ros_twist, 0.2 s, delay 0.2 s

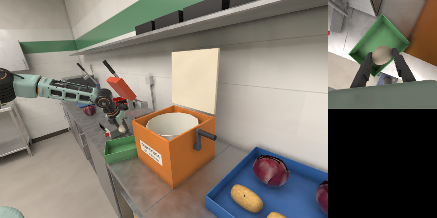R 612 293 165, 33 19 -93, 52 -85 1, 43. Camera 324 -502 562, 56 75 -35, 78 -62 -10

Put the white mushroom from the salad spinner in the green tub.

twist: {linear: {x: -0.016, y: 0.029, z: -0.085}, angular: {x: 0.08, y: -0.03, z: -0.14}}
gripper: {position: 0.033}
